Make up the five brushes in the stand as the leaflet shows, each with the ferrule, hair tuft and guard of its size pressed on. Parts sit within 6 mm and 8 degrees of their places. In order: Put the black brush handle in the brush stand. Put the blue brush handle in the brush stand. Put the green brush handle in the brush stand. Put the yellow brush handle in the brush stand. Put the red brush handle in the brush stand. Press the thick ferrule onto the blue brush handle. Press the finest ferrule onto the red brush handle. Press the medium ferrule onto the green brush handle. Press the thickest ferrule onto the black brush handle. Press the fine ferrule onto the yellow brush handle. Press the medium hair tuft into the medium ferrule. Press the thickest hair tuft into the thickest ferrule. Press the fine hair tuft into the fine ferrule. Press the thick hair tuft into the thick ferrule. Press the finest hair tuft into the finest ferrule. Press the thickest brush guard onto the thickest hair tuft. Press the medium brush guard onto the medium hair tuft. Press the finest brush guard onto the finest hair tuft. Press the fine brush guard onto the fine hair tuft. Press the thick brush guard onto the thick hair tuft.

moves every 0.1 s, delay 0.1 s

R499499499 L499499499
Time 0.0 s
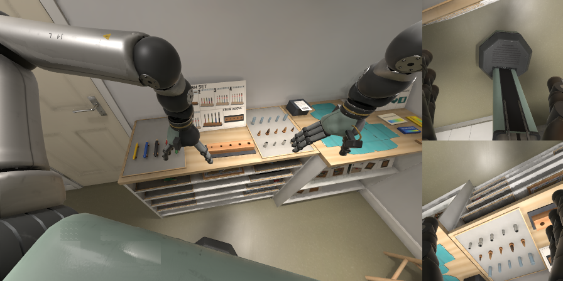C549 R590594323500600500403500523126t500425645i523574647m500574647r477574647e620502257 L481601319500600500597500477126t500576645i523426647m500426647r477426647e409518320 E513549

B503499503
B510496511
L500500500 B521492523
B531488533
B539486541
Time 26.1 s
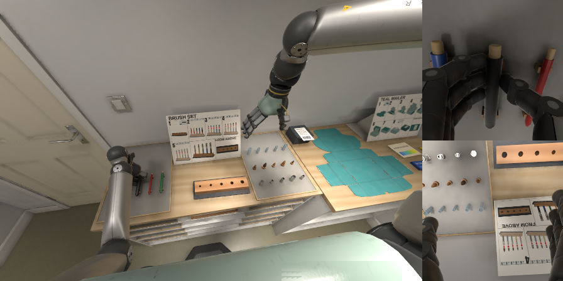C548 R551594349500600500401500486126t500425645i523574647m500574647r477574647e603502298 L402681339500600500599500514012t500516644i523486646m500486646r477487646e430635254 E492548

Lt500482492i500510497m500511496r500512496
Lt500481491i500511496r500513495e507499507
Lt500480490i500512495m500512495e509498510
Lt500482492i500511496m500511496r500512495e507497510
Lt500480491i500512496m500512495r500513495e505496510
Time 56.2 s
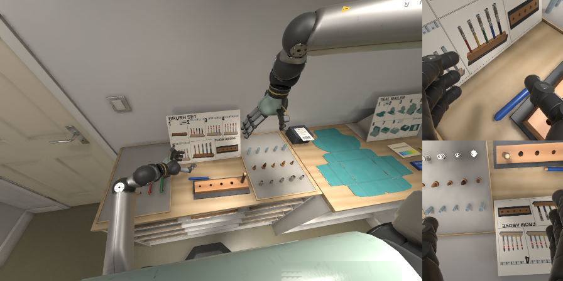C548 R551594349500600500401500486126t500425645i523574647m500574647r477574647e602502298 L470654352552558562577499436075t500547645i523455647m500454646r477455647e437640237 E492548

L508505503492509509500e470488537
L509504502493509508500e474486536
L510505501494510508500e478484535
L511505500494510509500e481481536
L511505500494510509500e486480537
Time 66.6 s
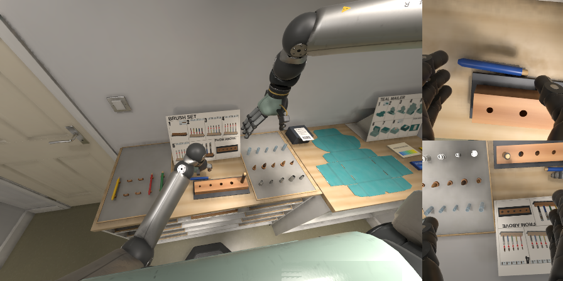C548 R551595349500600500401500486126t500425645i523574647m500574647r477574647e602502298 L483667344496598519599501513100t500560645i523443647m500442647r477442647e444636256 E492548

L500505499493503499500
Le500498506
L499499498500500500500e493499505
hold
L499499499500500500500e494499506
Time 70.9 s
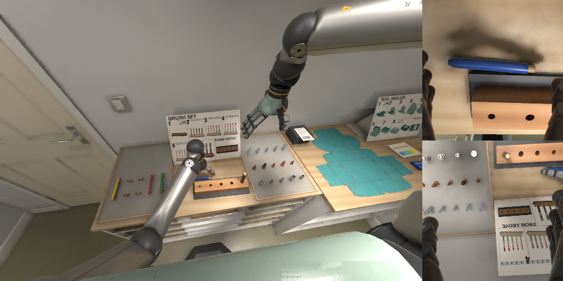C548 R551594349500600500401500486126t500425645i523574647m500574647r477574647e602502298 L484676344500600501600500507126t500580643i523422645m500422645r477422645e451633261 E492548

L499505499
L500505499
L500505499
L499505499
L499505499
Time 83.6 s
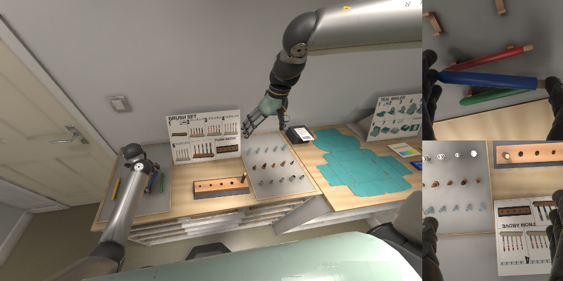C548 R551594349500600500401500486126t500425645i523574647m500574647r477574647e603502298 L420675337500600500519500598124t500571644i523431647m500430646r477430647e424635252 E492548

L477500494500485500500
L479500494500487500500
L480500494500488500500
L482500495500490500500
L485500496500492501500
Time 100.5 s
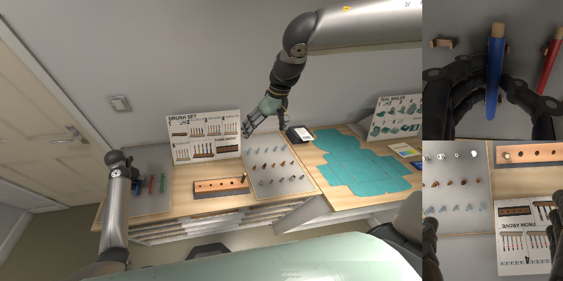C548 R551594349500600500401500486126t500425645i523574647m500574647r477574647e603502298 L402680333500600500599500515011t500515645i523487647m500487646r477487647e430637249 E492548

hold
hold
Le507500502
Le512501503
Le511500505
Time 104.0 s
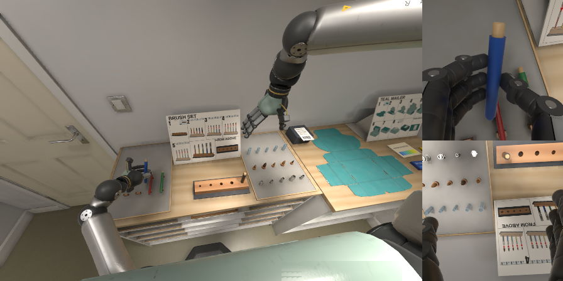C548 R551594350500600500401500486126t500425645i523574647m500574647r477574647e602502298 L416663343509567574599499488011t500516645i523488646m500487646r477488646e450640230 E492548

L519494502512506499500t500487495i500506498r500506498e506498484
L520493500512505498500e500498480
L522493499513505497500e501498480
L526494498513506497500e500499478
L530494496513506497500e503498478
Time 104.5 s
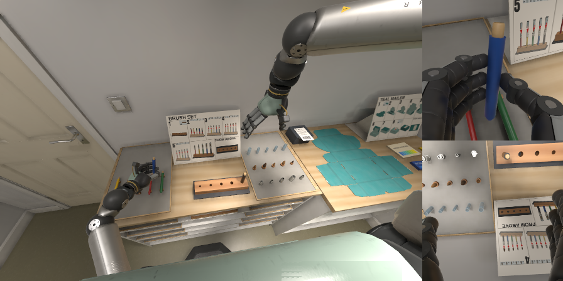C548 R551594350500600500401500486126t500425645i523574647m500574647r477574647e602502298 L428660344520548586597500478011t500515645i523487646m500487646r477487646e453640221 E492548

L533494495513506496500e508496481
L537494494512506496500e506495480
L539494494512506496500e503496480
L541495493512506496500e500496481
L541496493511506495500
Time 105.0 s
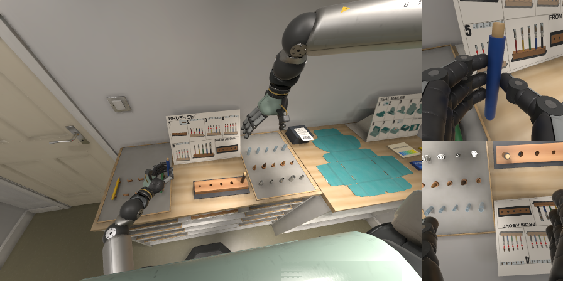C548 R551594350500600500401500486126t500425645i523574647m500574647r477574647e602502298 L448656342532526591594500467011t500515645i523487646m500487646r477487646e456637209 E492548

L542496493510506495500e502497488
L543497494510505496500e499497489
L542498493508505497500
L542498492506505497500e502498494
L541497493505505498500e500499494
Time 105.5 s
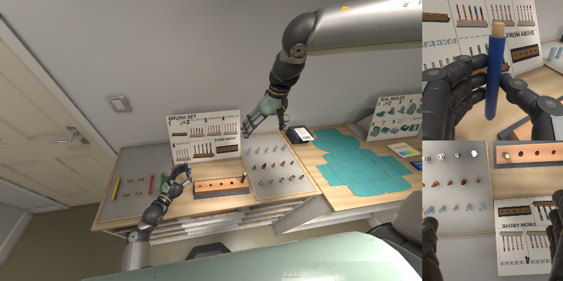C548 R551594350500600500401500486126t500425645i523574647m500574647r477574647e602502299 L472654339542507590590500457011t500515645i523487646m500487646r477487646e458635202 E492548

L539497494503504499500e501499497
L537498495502503499500e499499498
L536500495502504499500
L535501495501504499500e500500501
L536501495501503499500e498501502
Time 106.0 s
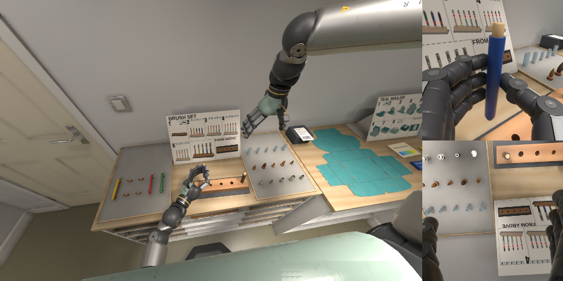C548 R551594350500600500401500486126t500425645i523574647m500574647r477574647e602502299 L493654337549502587587500451011t500515645i523487646m500487646r477487646e458635200 E492548

L536504495501503499500
L536504495e501502505
L536504496500502500500e498502506
L535505495501503500500e497503508
L532504495e500503509
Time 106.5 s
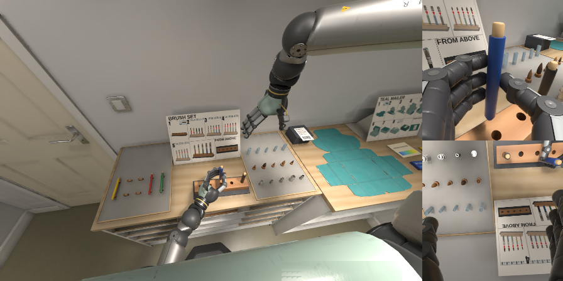C548 R551594350500600500401500486126t500425645i523574647m500574647r477574647e602502299 L513656335553501585585500447011t500515645i523487646m500487646r477487646e458635201 E492548

L529505495500501500500
L524504496500501500500e501502507
L516502497
L506501498e497502505
hold
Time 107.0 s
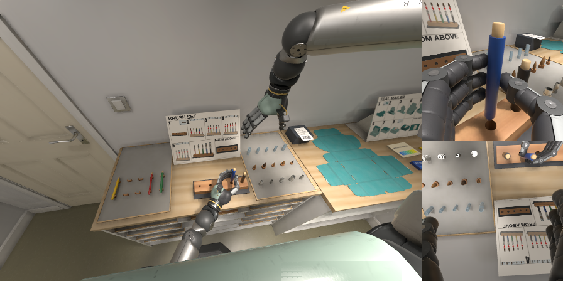C548 R551594350500600500401500486126t500425645i523574647m500574647r477574647e602502298 L526658333555500584584500445010t500515645i523487646m500487646r477487646e458636205 E492548

L499500499
hold
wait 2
L499500499
L499501498
L499502498
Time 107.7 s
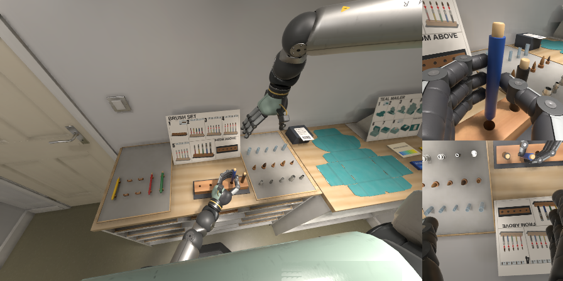C548 R551594350500600500401500486126t500425645i523574647m500574647r477574647e602502299 L527659333555500583583500445010t500515645i523487646m500487646r477487646e457636205 E492548

L499502498
L498502498
L499502498
L499503498
L499503499
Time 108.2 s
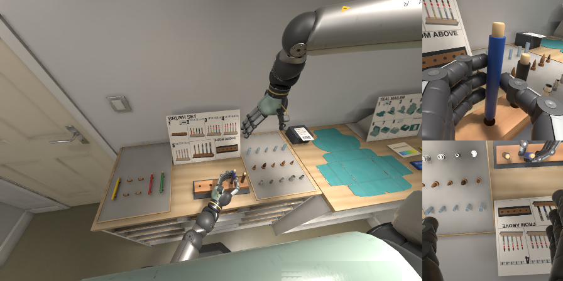C548 R551594350500600500401500486126t500425645i523574647m500574647r477574647e602502299 L527660333555500583583500445010t500515645i523487646m500487646r477487646e457636205 E492548

L499503499
L499503499
L499504499
L499504499
L499504499
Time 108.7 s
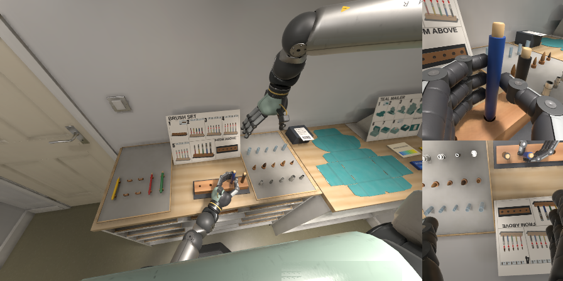C548 R551594350500600500401500486126t500425645i523574647m500574647r477574647e602502299 L527663333555500583583500445010t500515645i523487646m500487646r477487646e457637206 E492548

L499505499
L499506499
L499505499
L499504499
L499504499
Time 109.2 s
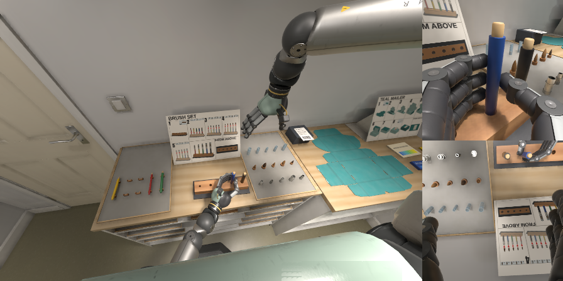C548 R551594350500600500401500486126t500425645i523574647m500574647r477574647e602502299 L526666333555500583583500445010t500515645i523487647m500487646r477487646e457637207 E492548

L499504499
L499503499
L499502499
L499501499
hold
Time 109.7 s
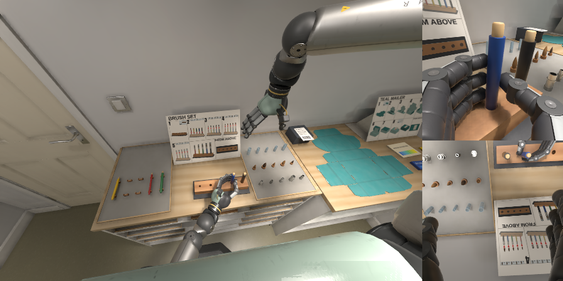C548 R551594350500600500401500486126t500425645i523574647m500574647r477574647e602502299 L526668333555500583583500445010t500515645i523487646m500487646r477487646e457637208 E492548

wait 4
L498499499
hold
hold
hold
Lt500493497i500503499m500503499r500503499
Lt500501500i500501500m500501500r500501500
Li500499500m500499500r500499500
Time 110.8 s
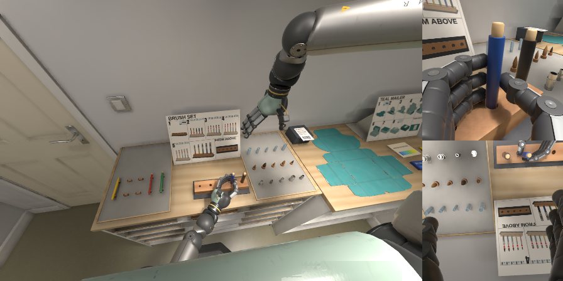C548 R551594350500600500401500486126t500425645i523574647m500574647r477574647e602502299 L526668333555500583583500445011t500516645i523487647m500487647r477487646e457637208 E492548

hold
Lt500500499i500499500m500498500r500498500
Lt500501500i500498500
Lt500505500i500495500m500495500r500495500
Lt500508500i500492500m500492500r500492500
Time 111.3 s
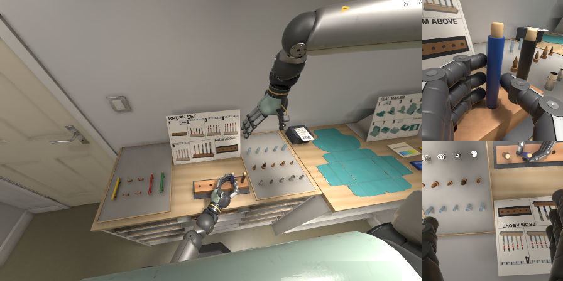C548 R551594350500600500401500486126t500425645i523574647m500574647r477574647e602502299 L526668333555500583583500445015t500518645i523485647m500485647r477485647e457637208 E492548

Lt500509500i500491500m500491500r500490500
Lm500493500r500493500
hold
hold
hold
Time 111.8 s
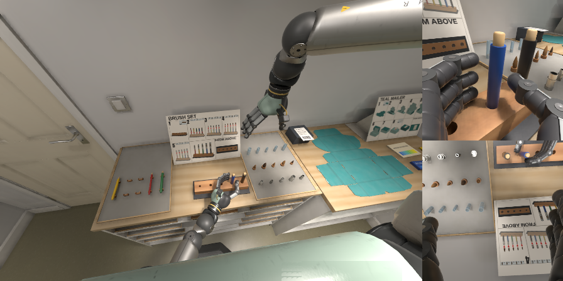C548 R551594350500600500401500486126t500425645i523574647m500574647r477574647e602502299 L526668333555500583583500445034t500527645i523476647m500475647r477475647e457637208 E492548

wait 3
L499499497
L497498494
L494497490
L491497486
L491497486
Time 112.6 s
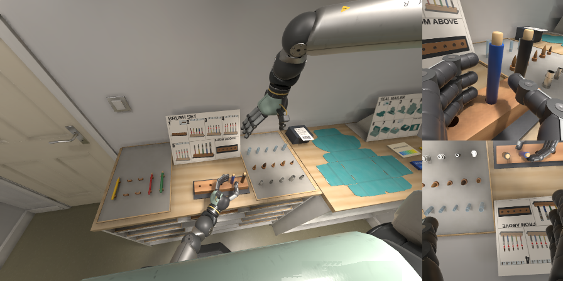C548 R551594350500600500401500486126t500425645i523574647m500574647r477574647e602502298 L525668330555500583583500445035t500527645i523475647m500475647r477475647e456637206 E492548

L493498489
L495498494
hold
L499499499
hold
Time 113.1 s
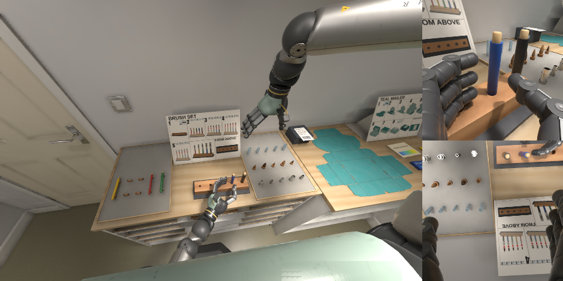C548 R551594350500600500401500486126t500425645i523574647m500574647r477574647e602502299 L522667326555500583583500445035t500527645i523475647m500475647r477475647e454636201 E492548

hold
L495497497500499500500
L489495496500498500500
L479493494500495500500
L470490494500493500500
L462489495498492500500
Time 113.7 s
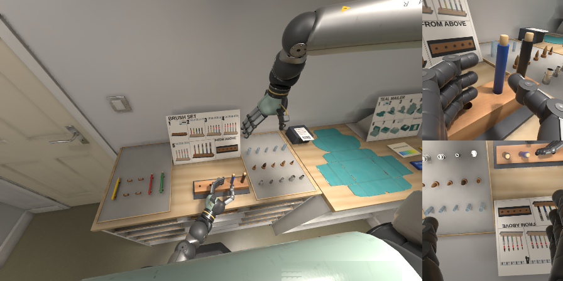C548 R551594350500600500401500486126t500425645i523574647m500574647r477574647e602502298 L517665325552500586586500448035t500527645i523475647m500475647r477475647e453635198 E492548

L457489499497491501500
L454490505496491502500
L453490510495491502500
L456491512494491502500
L458493513494491503500
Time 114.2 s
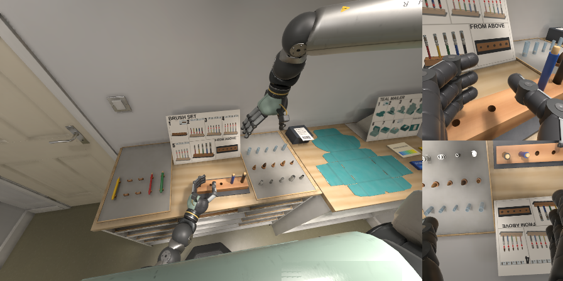C548 R551594350500600500401500486126t500425645i523574647m500574647r477574647e602502299 L494660327538507592593500462035t500527645i523475647m500475647r477475647e450631189 E492548

L461495512493490503500t500499500
L463496512492489502500
L464498513490489501500
L465500516489488501500
L464502518487487501500
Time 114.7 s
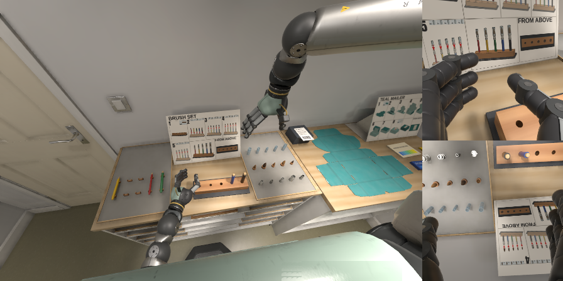C548 R551594350500600500401500486126t500425645i523574647m500574647r477574647e602502299 L473658334520523595598499480034t500527645i523475647m500475647r477475647e453631190 E492548

L465503518486487501500e515506523
L468503517486488501500e504509527
L470503516485489501500e500511531
L472502513484490500500e499511534
L475501510484491500500e496509536
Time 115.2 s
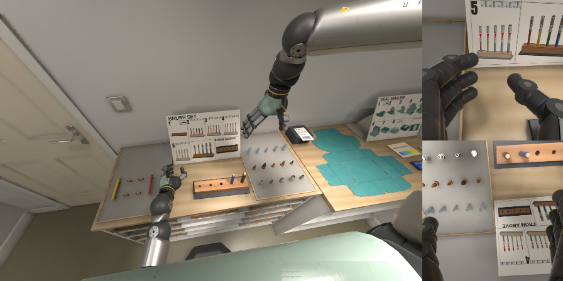C548 R551595350500600500401500486126t500425645i523574647m500574647r477574647e602502299 L454661344498547588600499503034t500527645i523475647m500475647r477475647e457635202 E492548

L478502506485493500500
L479503503485495499500
L481504499484497498500
L482504497484499498500
L483507495484500498500
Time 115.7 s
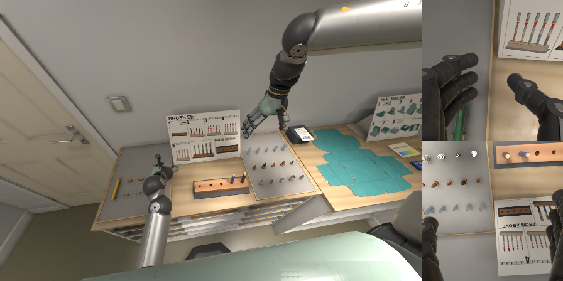C548 R551595350500600500401500486126t500425645i523574647m500574647r477574647e602502298 L442663347490570570599500514034t500526645i523475647m500475647r477475647e456639219 E492548

L484509494483500498500
L485510493483500498500
L486511493483500497500
L488511492483500497500
L491511492483500498500
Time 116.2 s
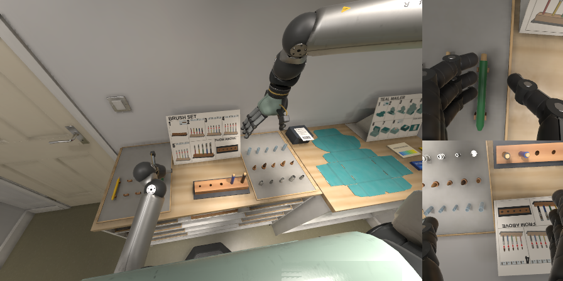C548 R551595349500600500401500486126t500425645i523574647m500574647r477574647e602502298 L435669343494589545599500514034t500526645i523475647m500475647r477475647e438640235 E492548

L495512493482500498500
L498512494482500497500
L499512495482500497500
L500513495482500497500
L500512497487500498500
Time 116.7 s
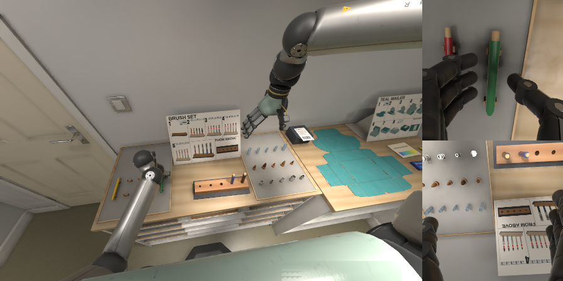C548 R551594349500600500401500486126t500425645i523574647m500574647r477574647e603502298 L432676339498599514599500515034t500526645i523475647m500475647r477475647e427637248 E492548

L500510498493500499500
L500509498
L500506499499500500500
L500504499
L499502499
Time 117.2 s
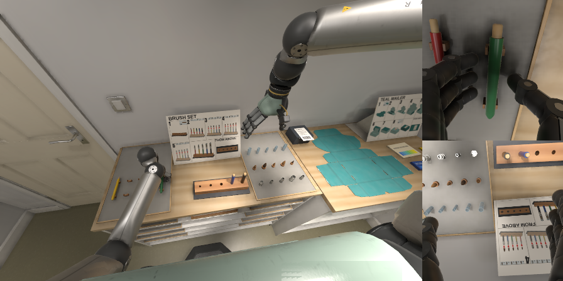C548 R551594349500600500401500486126t500425645i523574647m500574647r477574647e603502298 L432682338500600500599500515034t500526645i523475647m500475647r477475647e428635253 E492548

hold
hold
hold
Lt500495500i500504500m500504500r500504500
L500499498t500494500i500506500m500505500r500505500
Lt500494500m500505500r500505500
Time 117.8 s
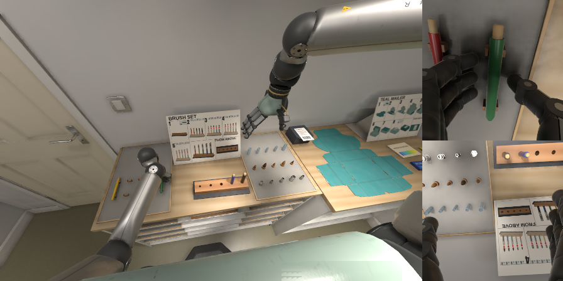C548 R551594349500600500401500486126t500425645i523574647m500574647r477574647e602502298 L432682338500600500599500515033t500526645i523476647m500476647r477476647e429636253 E492548

L500499498501500499500t500494500i500506500m500505500r500505500
Lt500494500i500506500m500505500r500505500
Lt500494500i500506500m500505500r500505500
Lt500494500i500506500m500505500r500505500
Lt500494500i500506500m500505500r500505500
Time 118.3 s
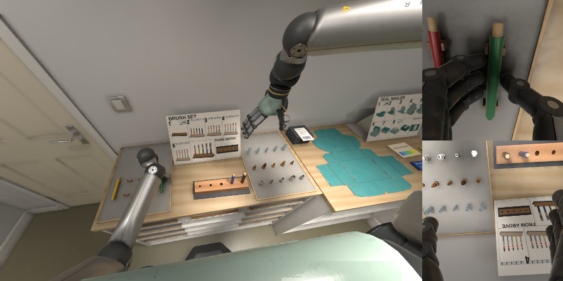C548 R551594349500600500401500486126t500425645i523574647m500574647r477574647e602502298 L432682338501600501599499515016t500517645i523485647m500483647r477483647e429636252 E492548

Lt500499500i500501500m500505500r500505500
Li500501499m500503500r500501500
Lt500493497i500505498m500502499r500503499
Lt500487495i500507498m500504498r500504498
Lt500484493i500509497m500506497r500506497
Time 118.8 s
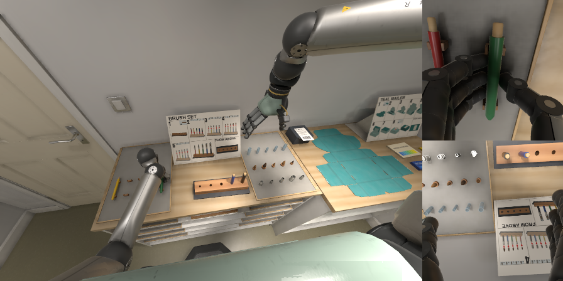C548 R551594349500600500401500486126t500425645i523574647m500574647r477574647e603502298 L432682338501600501599499515011t500515646i523487647m500487647r477487647e429636252 E492548

hold
Lr500507498
Lm500507498r500507498
hold
hold
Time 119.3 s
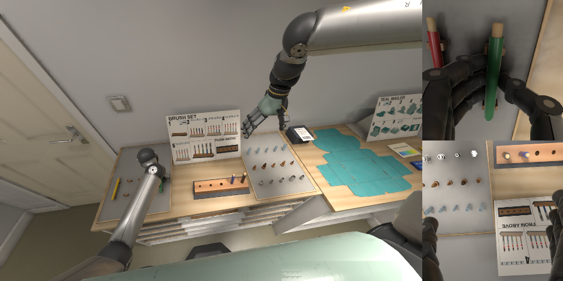C548 R551595349500600500401500486126t500425645i523574647m500574647r477574647e602502298 L432682338501600501599499515008t500513645i523488647m500487647r477487647e429636252 E492548

hold
Le507502497
Le512504494
Le513503494
Le512502496
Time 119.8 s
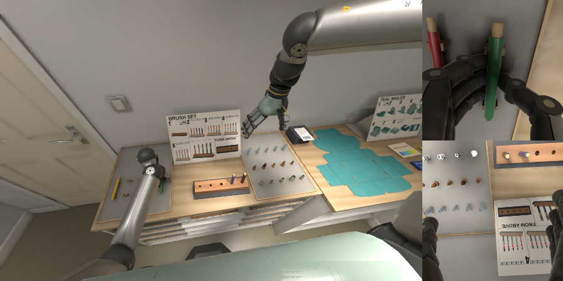C548 R551594349500600500401500486126t500425645i523574647m500574647r477574647e602502298 L432682338500600500599499515008t500513645i523488647m500487647r477487647e431637251 E492548

Le512502497
L499500499500500500500e512502498
Le512501500
Le511500501
Le511500502
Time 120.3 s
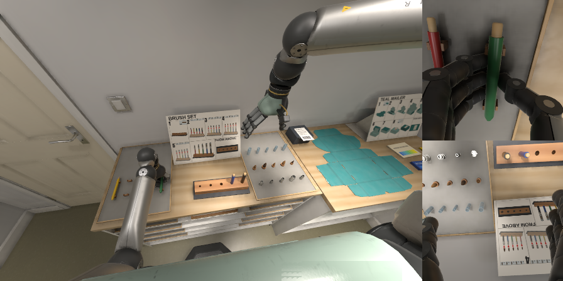C548 R551594349500600500401500486126t500425645i523574647m500574647r477574647e602502298 L432682338500600500599500515008t500513645i523488647m500487647r477487647e438638249 E492548

Le511499503
Le510499504
Le510498506
L500499498
L500498498
